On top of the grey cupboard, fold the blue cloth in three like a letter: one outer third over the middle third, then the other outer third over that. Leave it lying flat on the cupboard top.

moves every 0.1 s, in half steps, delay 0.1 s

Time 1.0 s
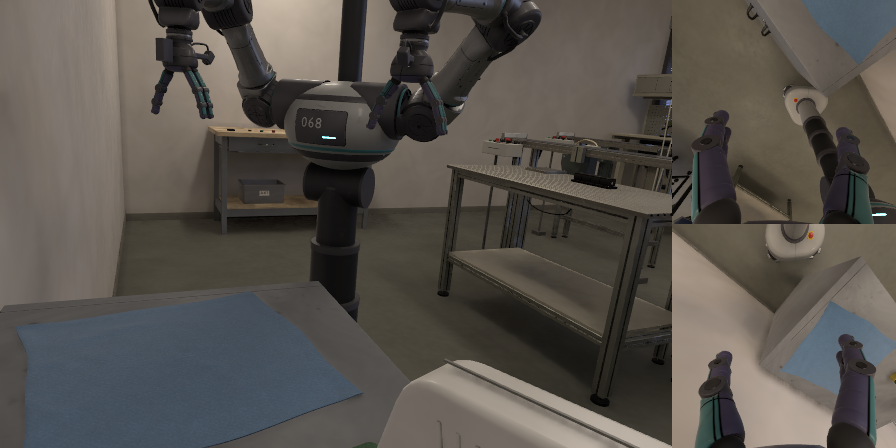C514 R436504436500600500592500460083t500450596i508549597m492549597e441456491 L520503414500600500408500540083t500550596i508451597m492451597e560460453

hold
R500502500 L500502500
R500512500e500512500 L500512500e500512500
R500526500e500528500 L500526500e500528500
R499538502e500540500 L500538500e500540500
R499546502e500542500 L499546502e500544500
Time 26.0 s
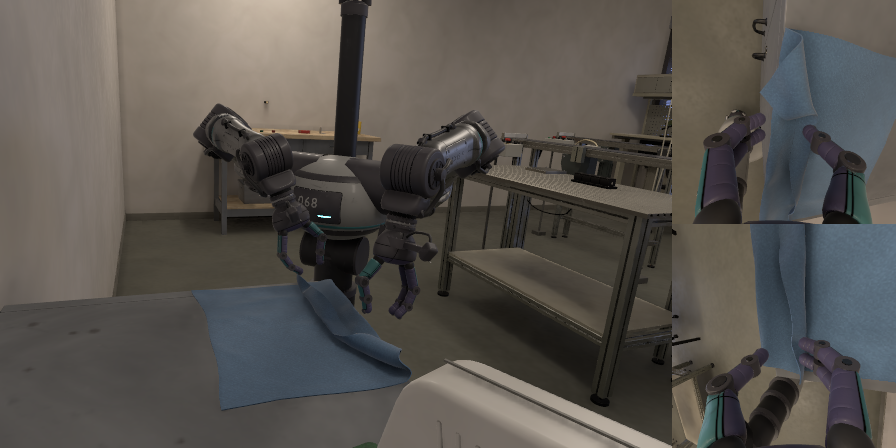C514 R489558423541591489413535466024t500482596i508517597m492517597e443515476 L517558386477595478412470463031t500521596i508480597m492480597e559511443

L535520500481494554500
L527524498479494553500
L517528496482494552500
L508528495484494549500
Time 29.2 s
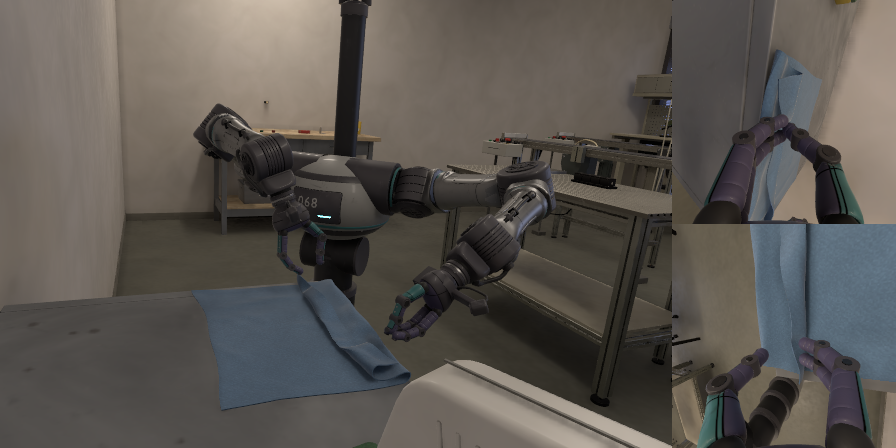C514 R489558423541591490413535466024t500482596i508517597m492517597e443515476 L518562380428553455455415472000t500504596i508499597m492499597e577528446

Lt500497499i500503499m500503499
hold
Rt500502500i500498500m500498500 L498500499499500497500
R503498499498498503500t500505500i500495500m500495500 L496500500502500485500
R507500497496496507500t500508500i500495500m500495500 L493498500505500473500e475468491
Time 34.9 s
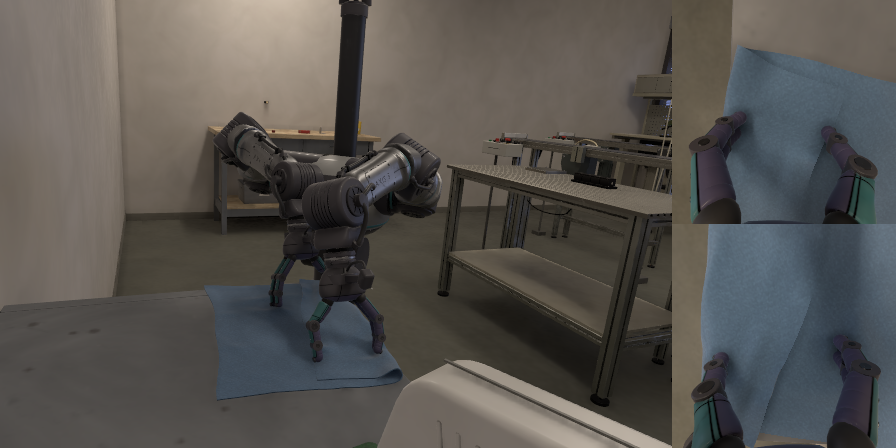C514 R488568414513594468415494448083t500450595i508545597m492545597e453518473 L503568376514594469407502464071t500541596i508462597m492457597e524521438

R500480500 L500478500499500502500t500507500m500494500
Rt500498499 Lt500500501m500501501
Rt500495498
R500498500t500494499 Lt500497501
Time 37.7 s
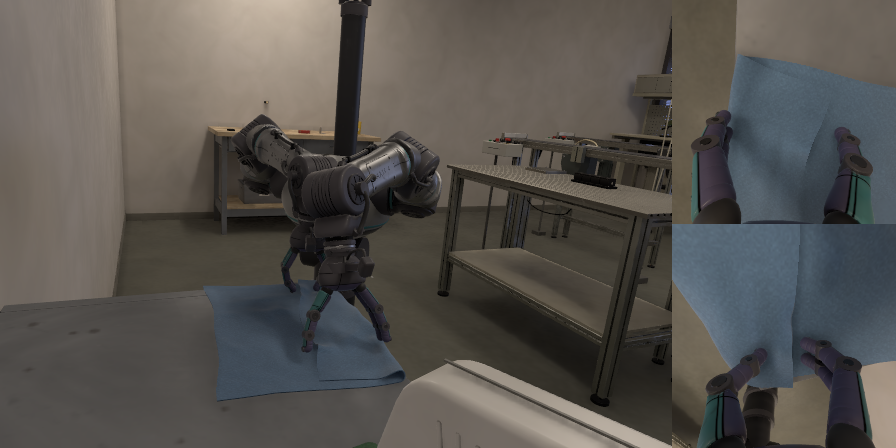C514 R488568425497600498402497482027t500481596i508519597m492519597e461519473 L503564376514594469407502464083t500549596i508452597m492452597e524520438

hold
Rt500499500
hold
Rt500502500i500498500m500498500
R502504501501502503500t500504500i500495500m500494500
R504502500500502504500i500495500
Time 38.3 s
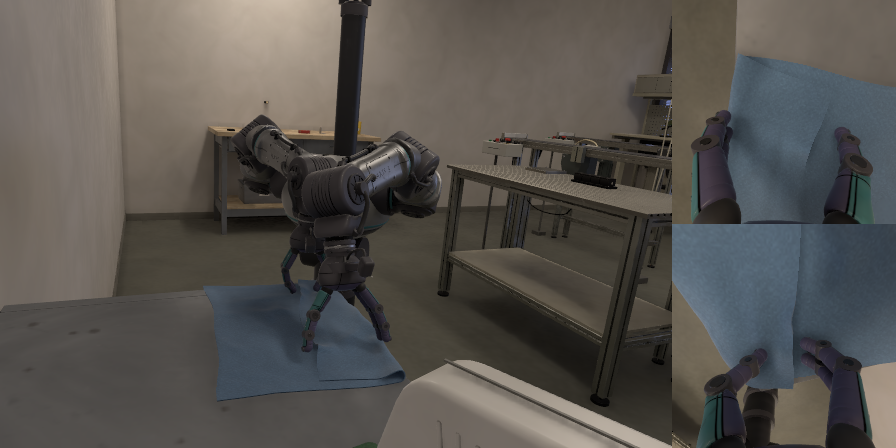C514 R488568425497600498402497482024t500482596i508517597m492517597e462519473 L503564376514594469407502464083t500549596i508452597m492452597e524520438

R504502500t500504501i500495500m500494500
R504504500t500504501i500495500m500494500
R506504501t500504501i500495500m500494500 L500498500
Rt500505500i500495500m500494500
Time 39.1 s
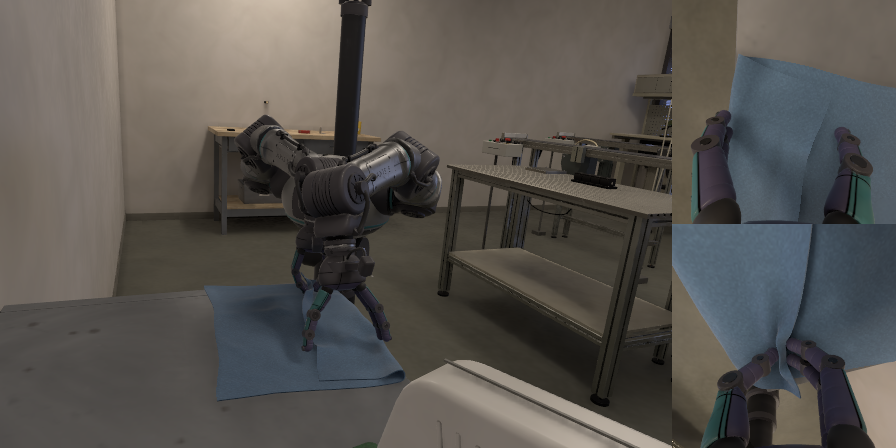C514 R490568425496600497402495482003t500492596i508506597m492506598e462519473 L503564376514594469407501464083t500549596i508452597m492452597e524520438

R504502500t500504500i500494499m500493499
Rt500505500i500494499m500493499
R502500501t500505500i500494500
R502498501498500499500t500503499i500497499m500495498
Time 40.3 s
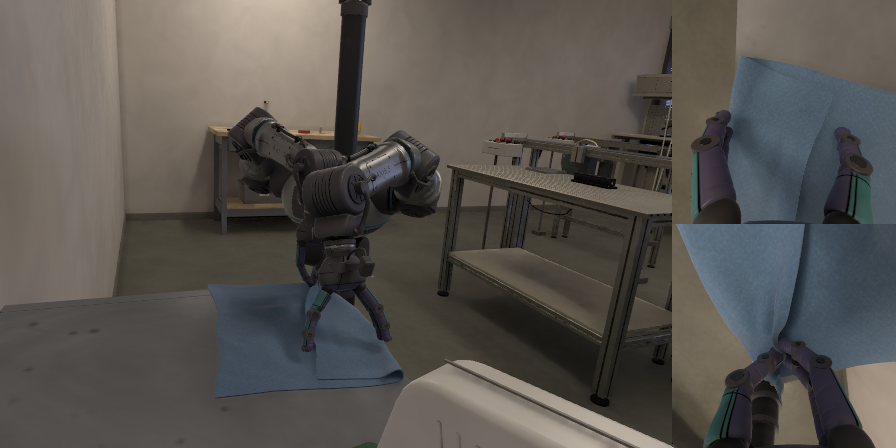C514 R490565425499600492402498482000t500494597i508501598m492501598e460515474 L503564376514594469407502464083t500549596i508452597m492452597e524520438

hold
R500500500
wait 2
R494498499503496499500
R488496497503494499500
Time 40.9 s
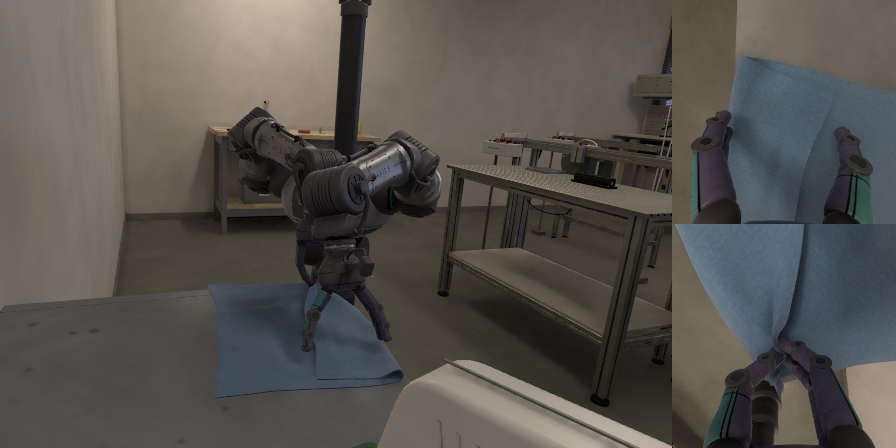C514 R490565425499600493402498481000t500494597i508501598m492501598e459516474 L503564376514594469407502464083t500549596i508452597m492452597e524520438

R482496496504492500500
R477498495506490499500
R475500494506488499500
R475502494504488500500
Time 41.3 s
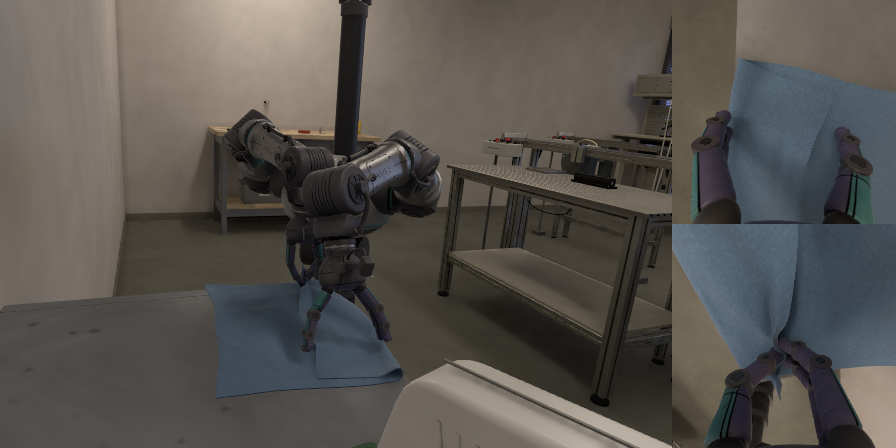C514 R485565424501600496403500474000t500494597i508501598m492501598e457517473 L503564376514594469407502464083t500549596i508452597m492452597e524520438

R482504496504490500500
R488504497503494499500
R492500498
R497500501500498500500
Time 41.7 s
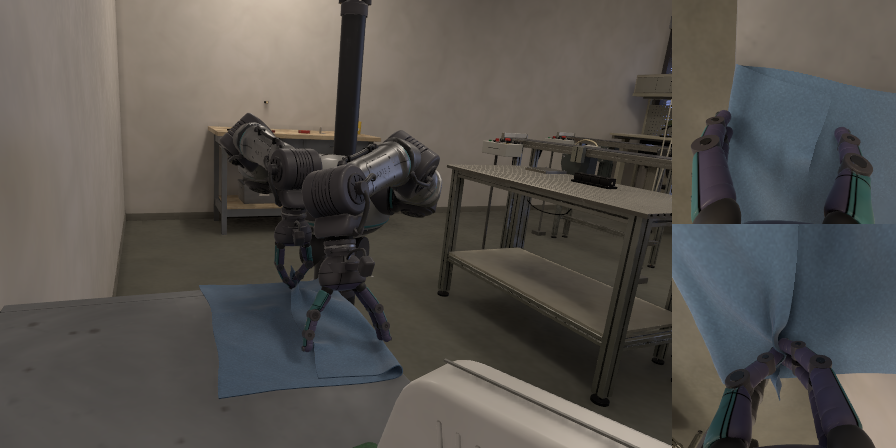C514 R482565423501600498405500469000t500494597i508501598m492501598e456518473 L503564376514594469407502464083t500549596i508452597m492452597e524520438

R499500502
hold
R500498500
hold
Rt500514492i500490494m500488493 Lt500496500i500503500m500503500
Rt500504496i500500497m500499496 L500496500t500493500i500506500m500506500
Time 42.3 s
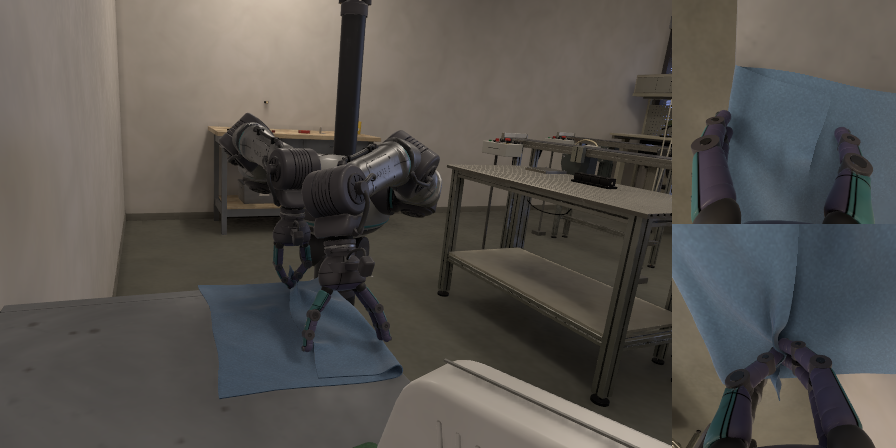C514 R482565423501600498405500468000t500494597i508501598m492501598e456518473 L503564376514594469407502464083t500548596i508453597m492453597e524520438

R498500499t500493499i500512499m500512499 L500492500t500490500i500509500m500509500
R496500500t500488500i500516500m500515499 L497488501t500489500i500510500m500510500
R494498499t500487501i500516500m500516500 L494486499t500491500i500510500m500510500
R492498498t500492500i500509500m500509500 L492486498497502501500t500493500i500510500m500510500
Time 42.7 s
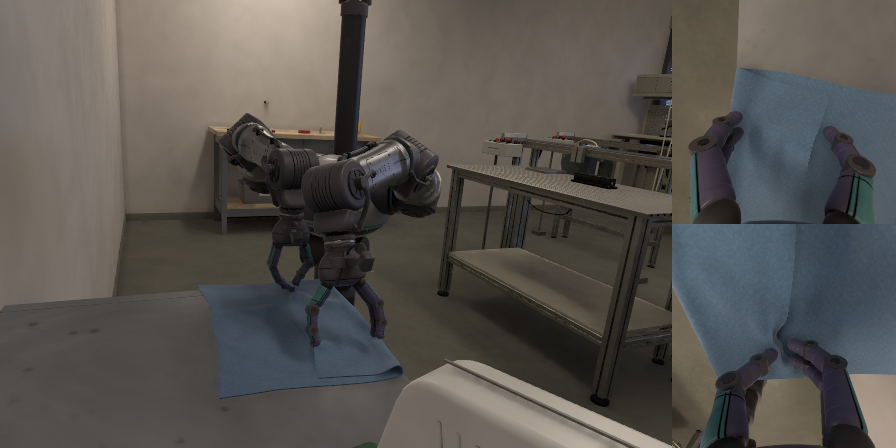C514 R481565423501600498405500468021t500483596i508516597m492515597e456518473 L502562376514594469407501464058t500535596i508466597m492465597e523520438

R488494497t500497500 L489486498496506500500t500495500i500510500m500510500
R483486497 L483484497493512496500t500495500i500511500m500510500
R475478494497498501500 L473482495486518492500t500495500i500506500m500509500
R464474490496498502500 L458480493481528488500t500493499i500504499m500504499
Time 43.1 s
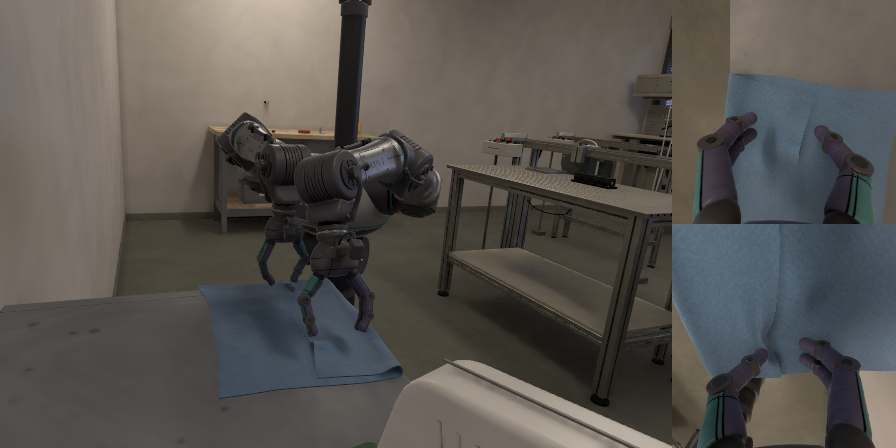C514 R478563422501600498405500468025t500481596i508518597m492517597e454518473 L499559375514592462404502471043t500530596i508475597m492475597e521519439

R453474488495498504500 L446482492477534488500t500492499i500503499m500503499
R449480487495498504500i500499500 L440488491477536488500t500499500i500505499m500505499
R447486486497498505500 L439494488476536490500t500500501i500501500m500501500
R447492486502498504500 L439502488475536491500t500500501
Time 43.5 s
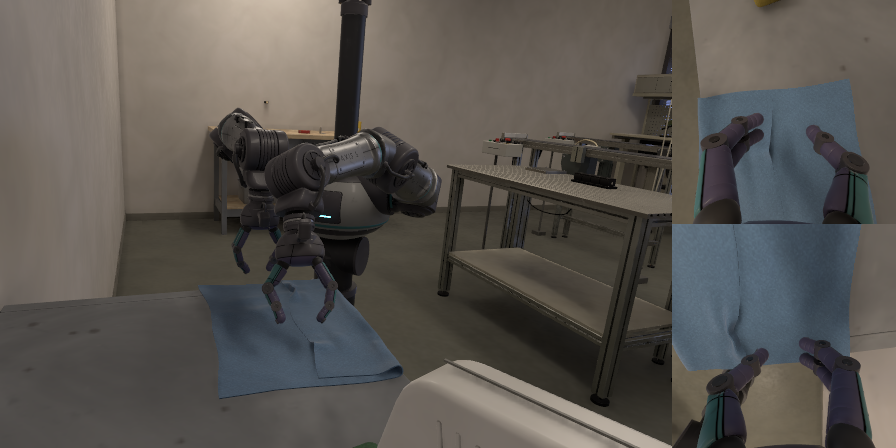C514 R467558419498600495406496467025t500482596i508517597m492518597e451516474 L487556372509583444400508496035t500525596i508479596m492480597e515519442

R452498487502498504500 L444506489476534493500t500493499i500503500m500503500
R458504488500498504500 L450510490479530492500t500498499i500500501m500499500
R468506492498498503500 L462510493483526494500t500498500m500499500
R477506495 L474508496486520496500t500501500i500499500
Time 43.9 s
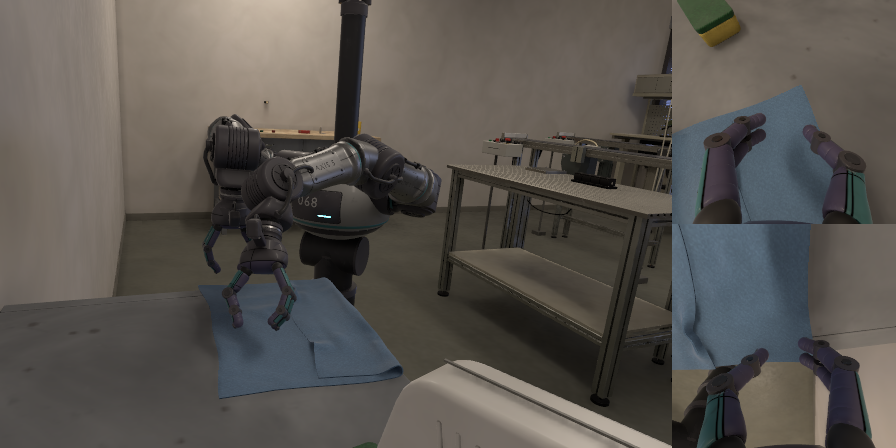C514 R458559416495600495406494465024t500482596i508517597m492518597e449520473 L476558370499573431403515517031t500522596i508479597m492479597e511522443

R489504498499500502500 L488504497491512499500
R496502500 L496502500
R500500500
hold
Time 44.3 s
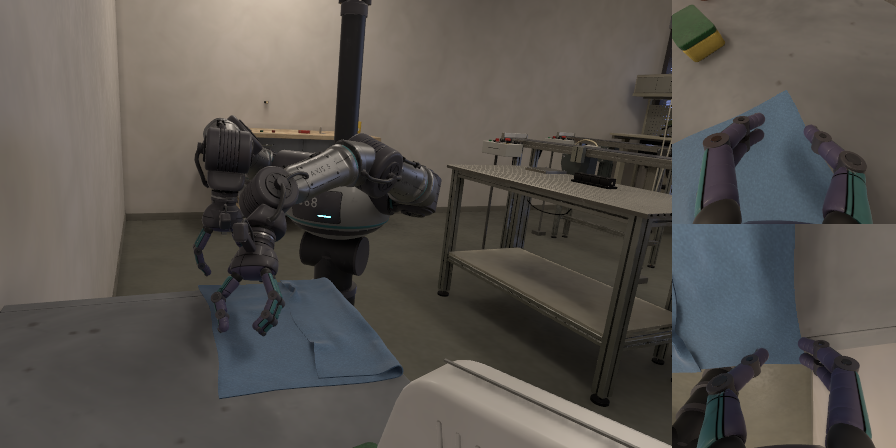C514 R456559416494600495406493465024t500482596i508517597m492518597e449520473 L474558370496570429404516522032t500522596i508479597m492479597e511521443

hold
hold
R500512500500502500500 L498512499498496499500
R497524501502504501500 L497524501496492500500e494518499
R497530501503504499500 L497530501496492500500
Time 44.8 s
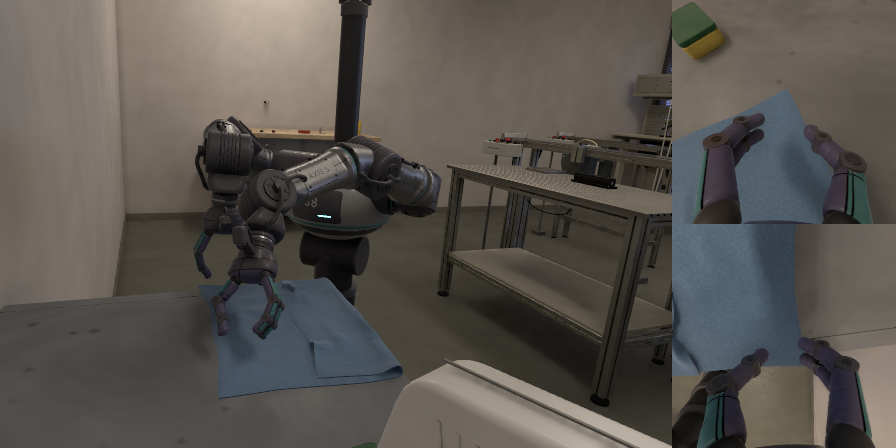C514 R456562416494600495406493467024t500482596i508517597m492518597e448521472 L474561369498569427403517518032t500522596i508479597m492479597e510523443

R500528500503504499500 L497530501497494501500
R500524500 L497524501497496501500
R499518502 L499518502
R499514502e489508498 L502518501
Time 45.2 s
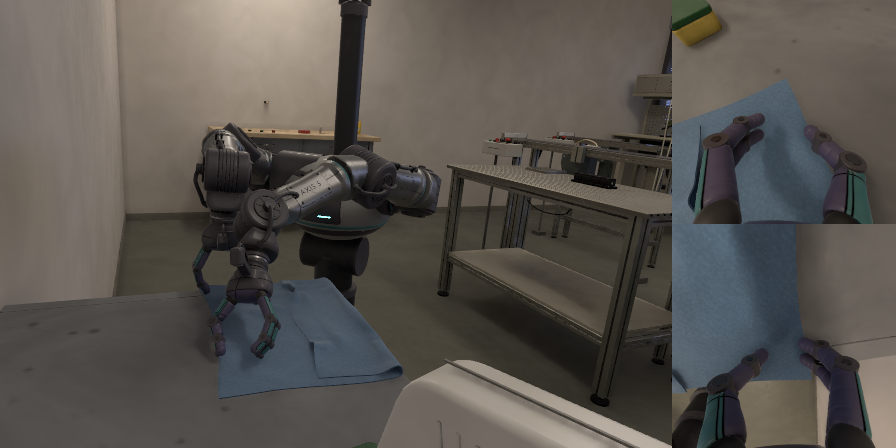C514 R456567416494600497405494468024t500482596i508517597m492518597e448523472 L473566369500568426403517515032t500522596i508479597m492479597e508527443

R500512500 L502520501
R498510499 L500514500
Lt500499500i500502500m500502500
L503512499502500497500t500496501i500505500m500505500
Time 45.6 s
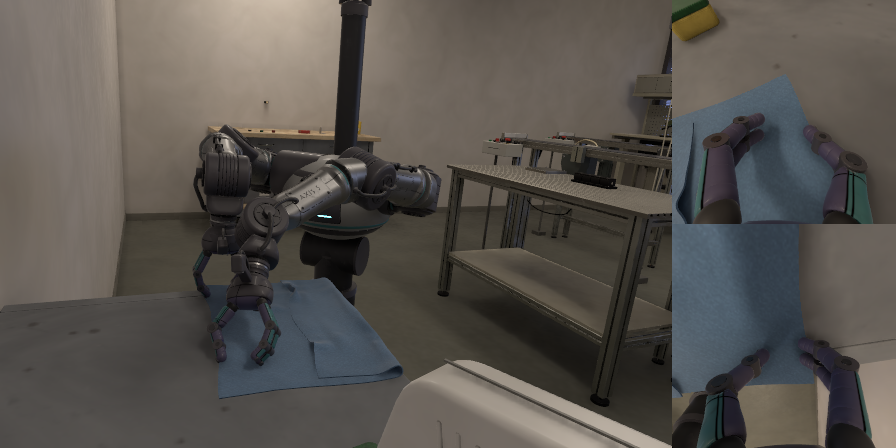C514 R456568416495600496405494468023t500482595i508517597m492518597e447524472 L473568370499567426402516515031t500521595i508479597m492479597e508527443

L506510499501500494500
L507512500502500492500t500496501i500505500m500505500
Rt500500501i500498500m500498500 L508512498502500492500t500495500i500505500m500505500
R501510498502500501500t500503501i500495500m500495500 L511514497504500490500i500505500m500505500
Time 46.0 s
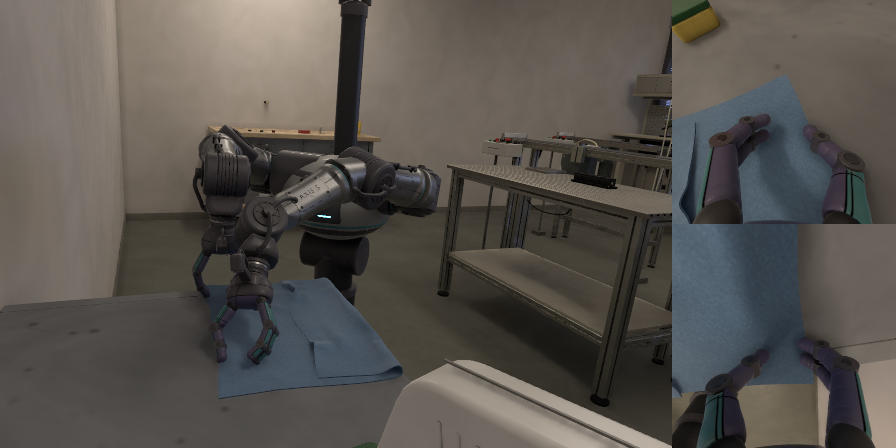C514 R456568416495600496405494468023t500482595i508516597m492517597e447524472 L474567370501567426403518515026t500522596i508485597m492485597e508527443

R503510499503500499500m500495500 L511514497504500490500i500505500m500505500
R503508499503500495500t500503501i500495500m500495500 L511512497505498489500i500505500m500505500
R503508499503500495500t500503501i500495500m500495500 L509510496505498489500t500495500i500505500m500505500
R504506500505500496500t500504501i500495500m500495500 L509508496505500489500i500505500m500505500
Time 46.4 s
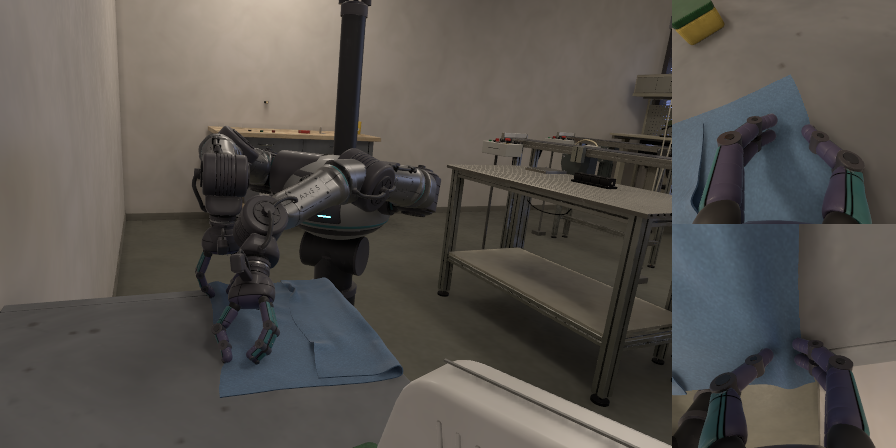C514 R457568416498600498405498468014t500486596i508511597m492512597e447525471 L475567369504568427404523515018t500519596i508491597m492490597e508528443

R507506500506500494500t500504500i500495500m500495500 L511506497505500489500t500496500i500505500m500505500
R506504499t500505500i500495500m500495500 L508504498t500496500i500505500m500505500
R504504500t500505500i500496500m500496500 L507502497t500496500i500505500m500505500
R506502501i500496500m500496500 L507500497i500505500m500505500
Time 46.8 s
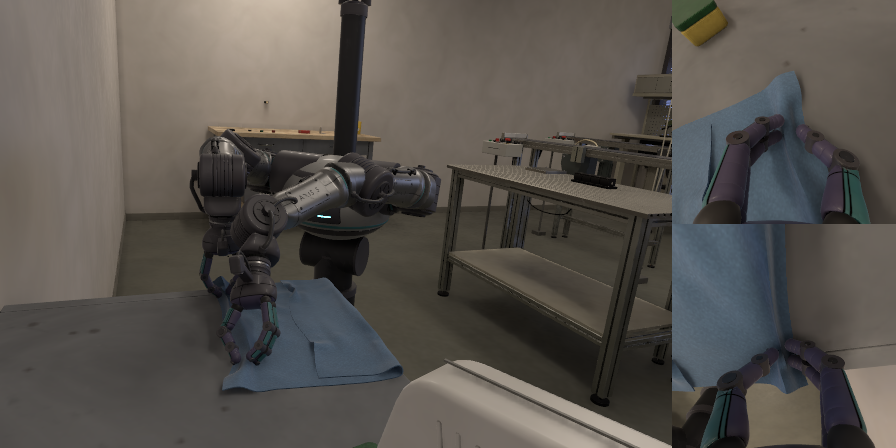C514 R458568416501600500405501468003t500491596i508505596m492506596e448526471 L476567369507569428405526516007t500514596i508496597m492496597e508530443

R504500500t500505500i500496500m500496500 L506496499t500496501i500506500m500505500
R502498501t500505500i500496500m500496500 L502494501t500496500m500505500
R502496501t500505500i500495500m500495500 L500494500t500495500i500504500
R500494500t500506500i500494500m500495500 L500492500t500495500
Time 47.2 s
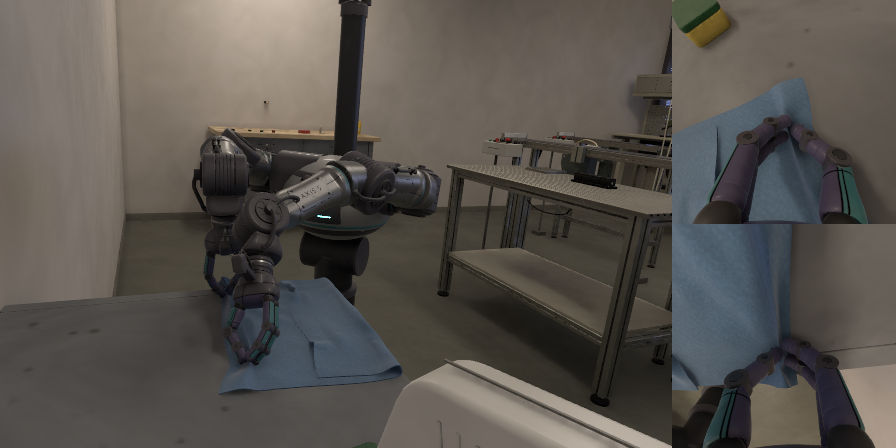C514 R458568416501600500405501469000t500494597i508503597m492504597e448525471 L477567369508569428405527516000t500510596i508501597m492501597e508529443

R500492500498500499500t500507499m500494499 L502492501497502501500t500495500
R502488501496500500500t500505498i500496498m500497499 L502488501t500494500
R502486501t500511494i500491495m500492496 L500484500t500493499
R499490502t500516491i500486493m500488494 L500490500499500502500t500493499i500501499
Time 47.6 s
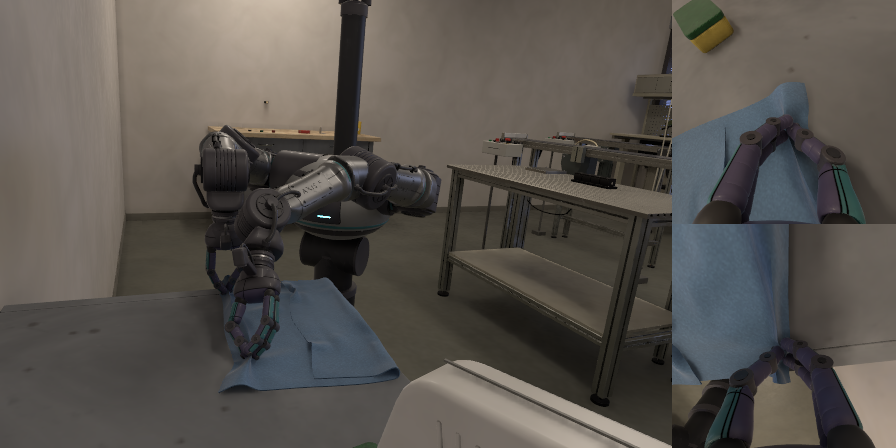C514 R458565416501600498405500468000t500495598i508503598m492503598e448524472 L477564369507568427405527516000t500507597i508501598m492499598e509527443

Rt500519489i500485492m500486493 Lt500492499
R500498500 L500498500t500492499
Lt500494497i500504498m500506497
Lt500489494i500508496m500512495
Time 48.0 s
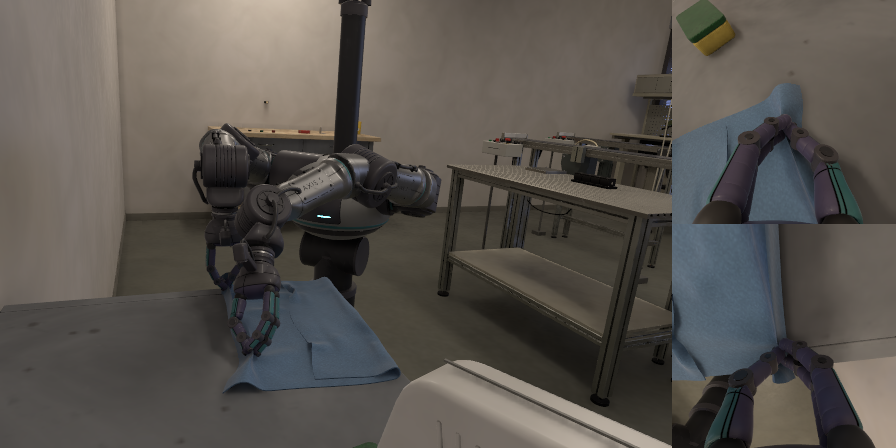C514 R458565416501600498405501468000t500495597i508502598m492501597e448523472 L477564369506568427405526516000t500505598i508501598m492497599e509526443

Lt500484490i500512493m500516492
R496498495496500500500 L496498495496504502500t500482490i500512493m500516492
R490498489491500499500 L492498490491508506500t500483490m500516491
R486498484488500500500 L489500484488510509500
R485498482487500502500 L488498481488510509500
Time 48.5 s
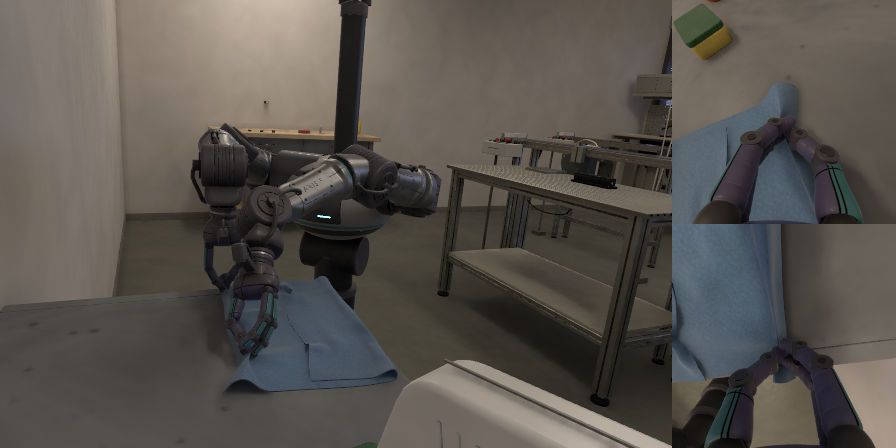C514 R457565415501600494405500469000t500496597i508502598m492502597e447523472 L476564367502565424405524519000t500504597i508504596m492498599e509526443

R487498483488500500500 L487498483488510509500
R491498488490500501500 L490500486489510507500
R494498494
L499498497497502501500
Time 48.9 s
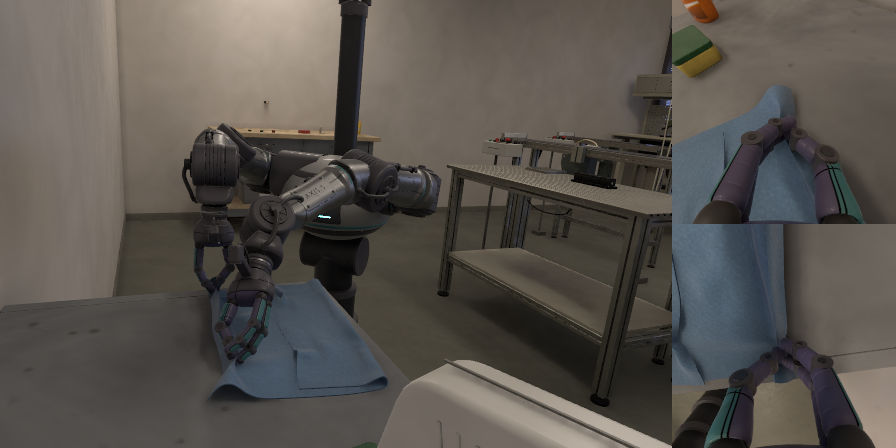C514 R455564411501599486405496469000t500496597i508502598m492502597e446523472 L473563364493558419405521523000t500504597i508504596m492498599e509528442

hold
R500500500
hold
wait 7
Le491498506
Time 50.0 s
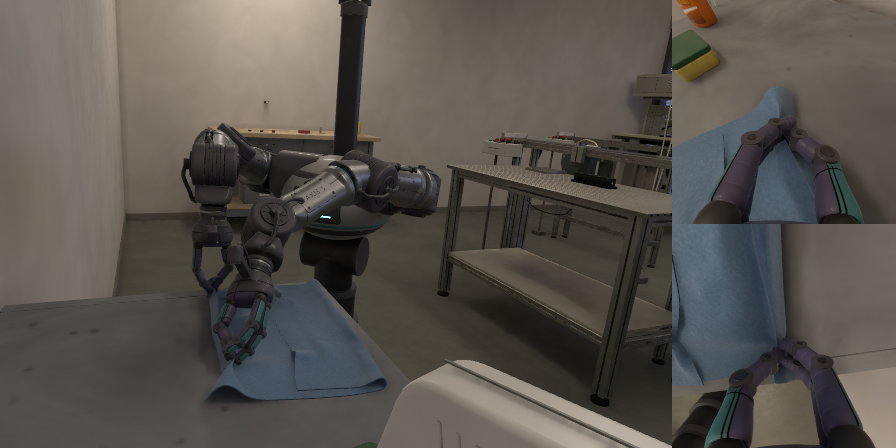C514 R454564411501599486405496469000t500496597i508502598m492502597e446523472 L473563364492558419405521524000t500503597i508504596m492498599e509528442

Le484496514
hold
Le485500512
L502502501
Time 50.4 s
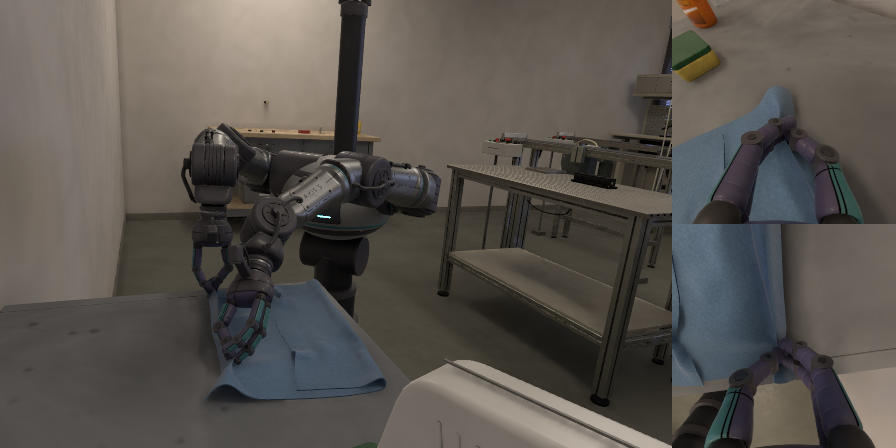C514 R454564411501599486405496469000t500496597i508502598m492502597e446523472 L473563364492558419405521524000t500503597i508504596m492498599e506527444

Le482504510
hold
Le483508508
hold
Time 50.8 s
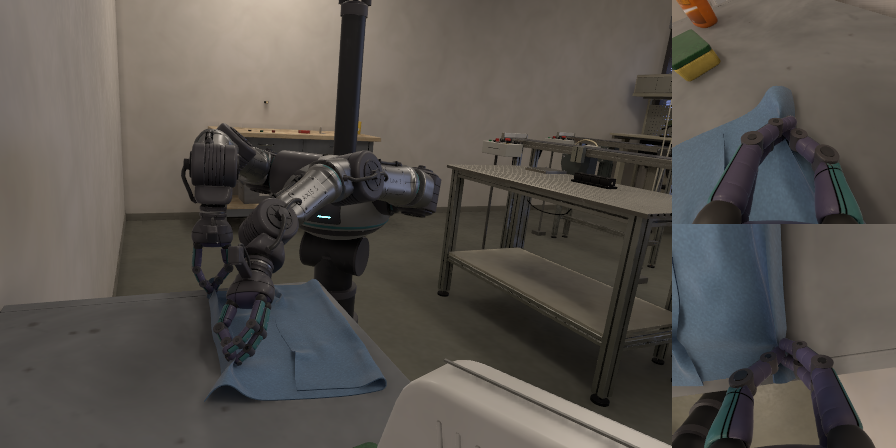C514 R454564411501599486405496469000t500496597i508502598m492502597e446523472 L473563364493558419405521524000t500503597i508505596m492498599e503528446

Le485510509
R502498501 L502498501
R513486506499500502500 L510486504498500503500
R527470510498500503500 L522472506499500506500
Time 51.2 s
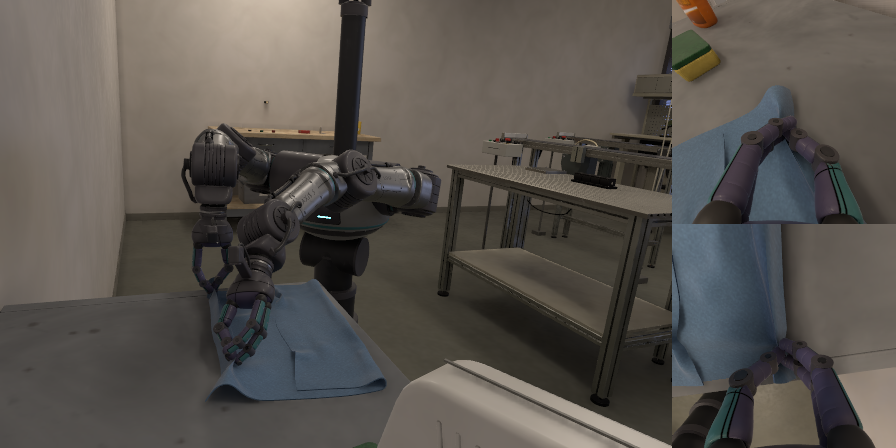C514 R455564411501599486405496469000t500496597i508502598m492502597e446522472 L473563364492558419405521524000t500503597i508505596m492498599e501528448

R543458515498500508500 L533462511498500508500
R552454518496500510500 L541460514496498510500
R557460521495500511500 L547466515497498512500
R560470521495500511500 L547474515497500512500
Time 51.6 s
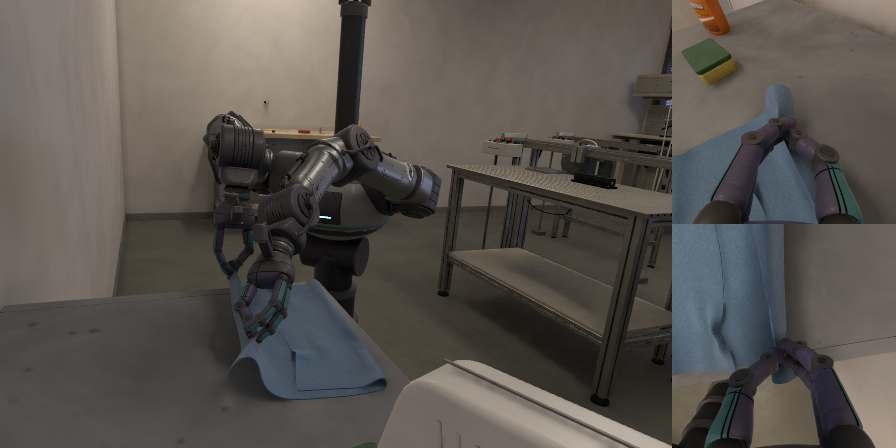C514 R464555414495599484405490469000t500496597i508502598m492502598e451515475 L481555366489555417404515523000t500503596i508505596m492498599e503514453

R560482521498500511500 L546484517496502510500
R558494520498500511500 L547494515496500510500
R556506520496500510500e526492504 L544504516498500511500
R552514518495500509500 L541512514498500511500
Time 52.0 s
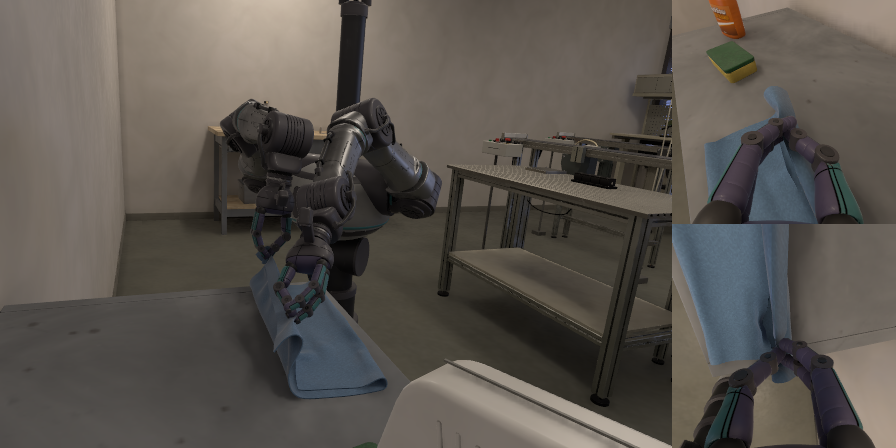C514 R478553419486597481407480469000t500496597i508502598m492502597e458511476 L492553370484552416403507523000t500503596i508505596m492498599e509505454

R541516514494498506500 L533514511498500508500e531484491
R529514511495498504500t500518490 L524512507497500505500e527490491
R515508507t500512493i500492495m500493495 L514506504t500491494i500502497m500510494e518494494
R508504502498500499500t500499497i500504498m500505498 Lt500503499i500490501m500497498e509498496
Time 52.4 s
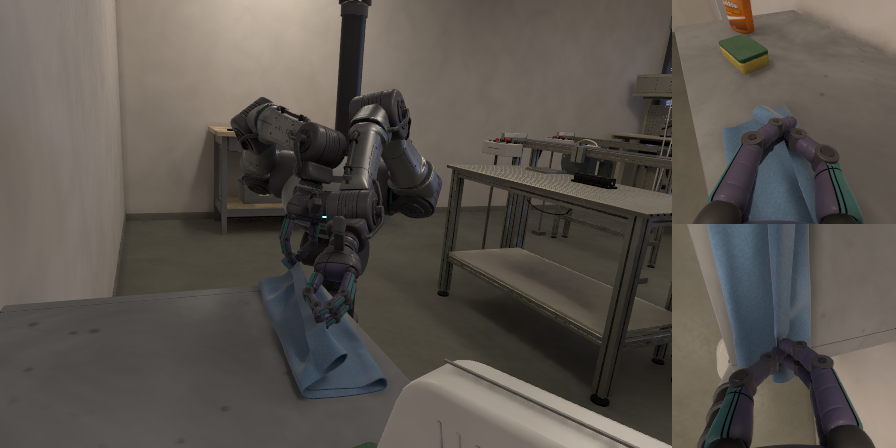C514 R484556421483596478408476469000t500495597i508502598m492502597e461511477 L497555372482549415403503523000t500503596i508504596m492498598e515502453

R503500502t500488498i500514499m500514499 L502502501t500513500i500482501m500487498
R503498502t500486499i500515499m500515500 L503500502t500515500i500481501m500485498
R508498502498500499500i500514500m500513500 L507498504t500514500m500486499
R510498504i500507500m500506500 L510498504t500506500m500493500
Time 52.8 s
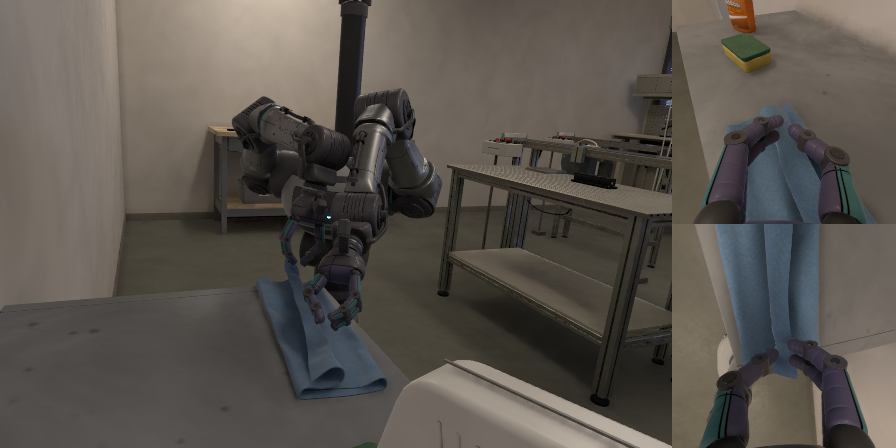C514 R485556422483596477408477469017t500485596i508513596m492513597e461510477 L498556372482550415403503523016t500514596i508488597m492487596e516502452

Rt500498500i500502500m500502500
R502498501
hold
Lm500501500
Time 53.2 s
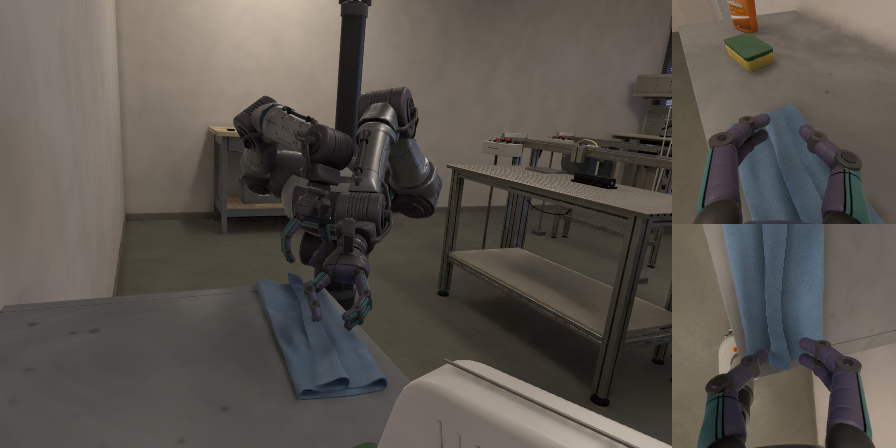C514 R486556422484596477408477470024t500482596i508517596m492517596e462510477 L499556372482550415403503523024t500518596i508483597m492482596e517501452

hold
hold
Le515496495
L502498501e525496490
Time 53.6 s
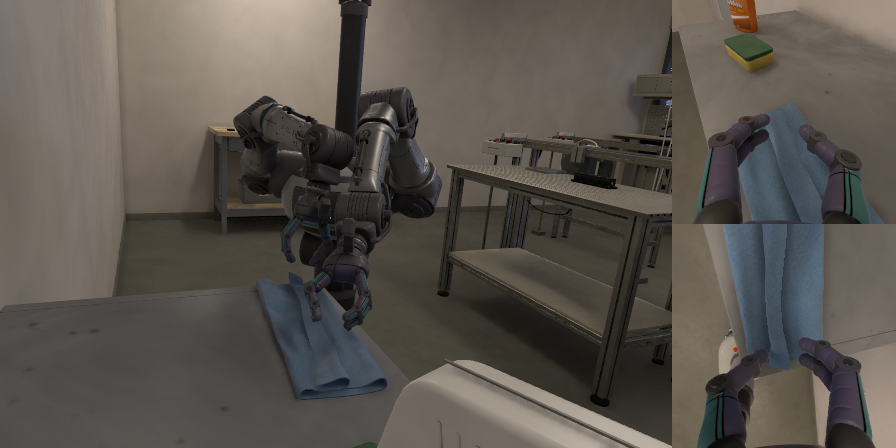C514 R486556422484596477408477470024t500482596i508517596m492517596e462510477 L499556372482550415403503523024t500518596i508483597m492483596e518501452

Le530496490
Le531498488
Le536500484
Le541504483
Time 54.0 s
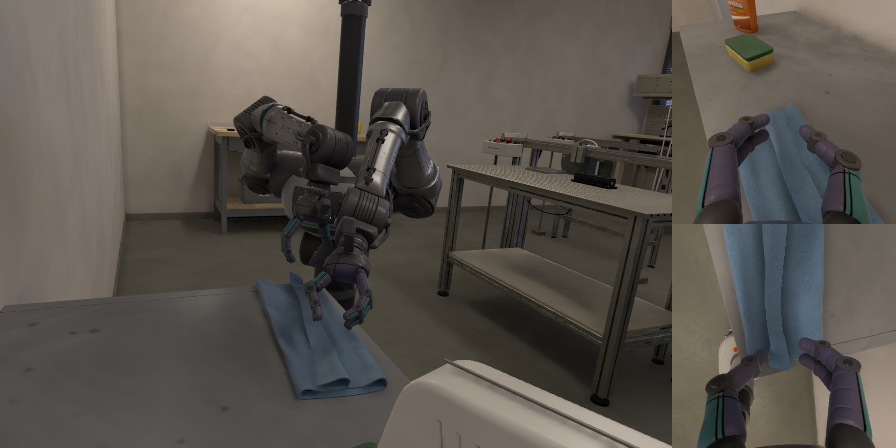C514 R486556422484596477408477470024t500482596i508517596m492517596e462510477 L499555372482550415403503523024t500518596i508483597m492483596e525501449

Le548508480
Le553512479
L500500500e558520475
Rt500503500i500498500m500497500 L499500497504498498500t500497500i500503500m500503500e539520482
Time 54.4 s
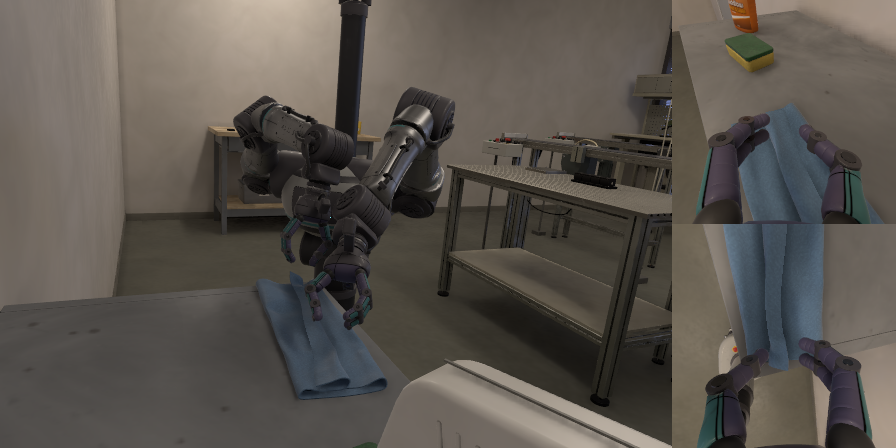C514 R486556422484596477408477470024t500482596i508517596m492517596e462510477 L499555372482550415403503522024t500518596i508483597m492483596e536503445

R497498498502500497500t500506500i500494500m500496500 L500498493510496495500t500495500i500505500m500504500e498506496
R490496496504500493500t500505500i500493500m500496500 L496494488517492492500t500495500m500504500e466498505
R486498496506500490500t500504500i500496500m500496500 L488492488522488488500t500495500i500505500m500504500e461504502
R487500494507500488500t500504500i500496500m500496500 L485496493527486486500t500495500i500505500m500504500
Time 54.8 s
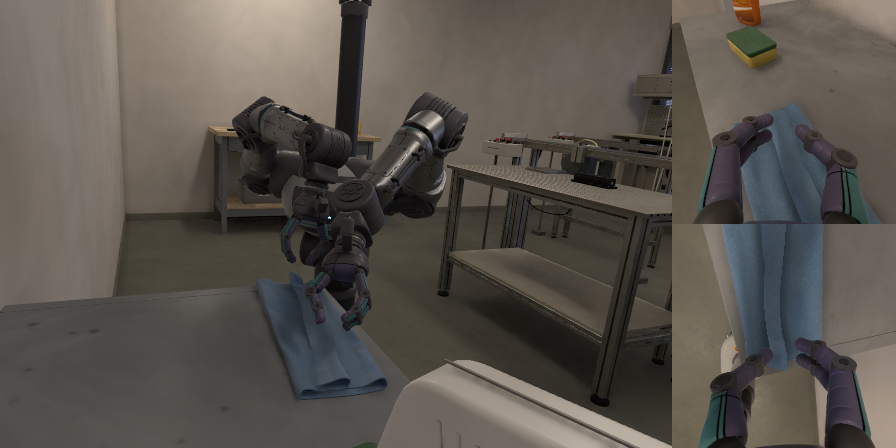C514 R485555421487597479407481469015t500487596i508512597m492514597e460511477 L499555370488558419402505518016t500514596i508487597m492487596e532505444

R485504493507500488500t500504500i500496500m500496500 L483502501533486485500t500495500i500505500m500504500
R485508493507500488500t500501500i500500501m500499500 L480508506535486482500t500496500i500504500m500504500
R485514493508500486500t500505498i500496499m500496499 L477512511535484482500t500498500i500501500m500501500
R484518492508500486500t500501500i500498500m500499500 L475516518534484483500t500494498i500505499m500504499
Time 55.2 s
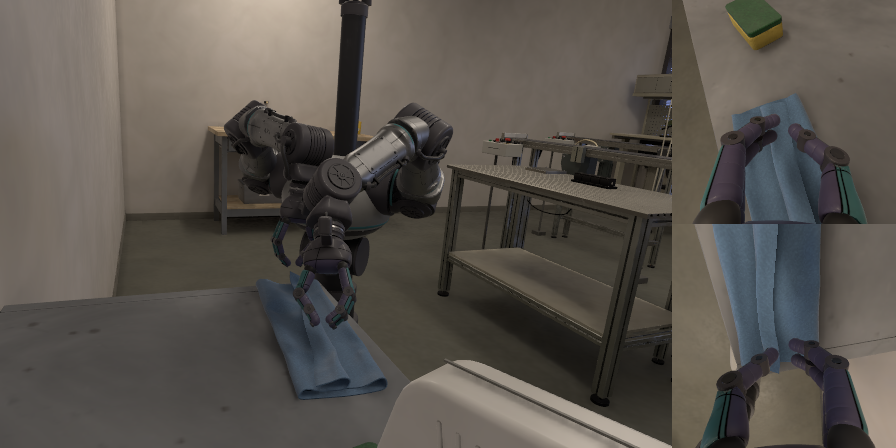C514 R482557420497599485405493468008t500490595i508509597m492510596e456514475 L494556371507578437402515508005t500508596i508492597m492491597e525513441

R485520493507500488500t500502499i500497499m500498499 L476520520530488486500t500499500i500501500m500501500
R487522494506500490500t500498501i500501500m500501500 L478522520522490490500t500497499i500503499m500502499
R490518496t500500501i500499500m500500501 L483518516511494493500t500502501i500499501m500501501
R495516497t500505498i500496498m500496499 L488516512505496496500
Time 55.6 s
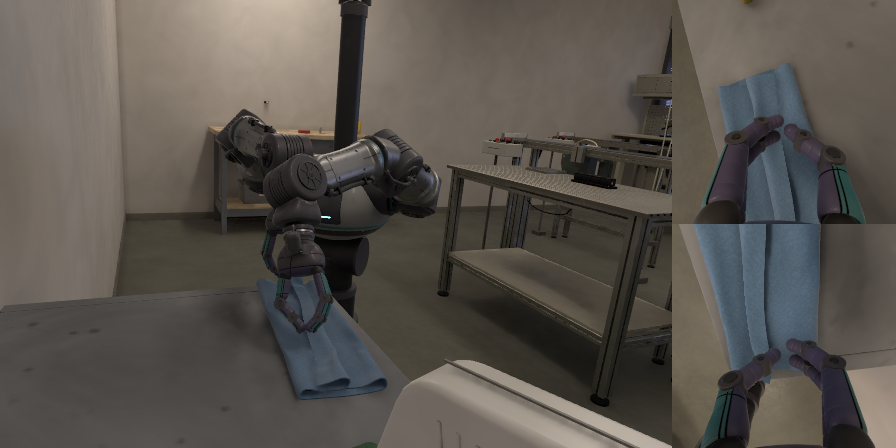C514 R479561419504599490405501468006t500491595i508508596m492509596e454518473 L490561375517586452402522504000t500505595i508495596m492493596e516522440

R498522499t500511495i500492497m500492497 L496520507504498498500
R500528500502500501500t500499501i500501501m500499501 L499528502504498498500
R502526501t500496502m500502501 L503528499
R505520503t500492503i500507502m500506502 L506522501t500502500i500498500m500498500
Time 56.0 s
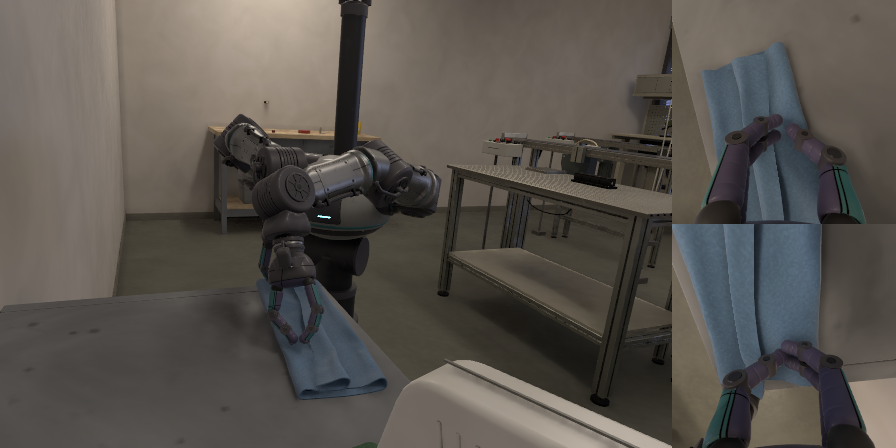C514 R479566418504599491405501468000t500496594i508505596m492505596e454520472 L489566376519587455403524504003t500507596i508493597m492493597e514526440

R507510504t500494501i500506501m500505501 L508510502t500504500i500497500m500496500
R506504501t500497500i500503500m500503500 L506504501t500502500i500498499m500498500
R506504501t500494500i500506500m500507501 L507504500t500506500i500496499m500494500
R506504501i500504500m500505501 L508502498t500505501i500498500m500495501
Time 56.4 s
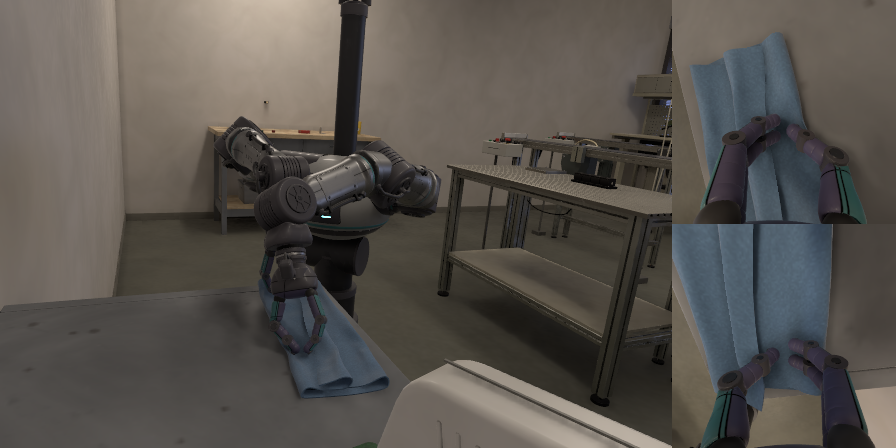C514 R480568419504599490405501468007t500490595i508509596m492508596e454520472 L490568376519587454403524504005t500508595i508491597m492493596e516524440

R508502502t500491501i500508500m500509502 L508502498501500503500t500509501i500495500m500491501
R508502502t500494501 L508502498499500506500i500498501
R506504501t500491501i500509501m500511502 L507502500498500508500t500511501i500495500m500494500
R506504501i500503500 L509502501498500508500t500509502i500497500m500499500
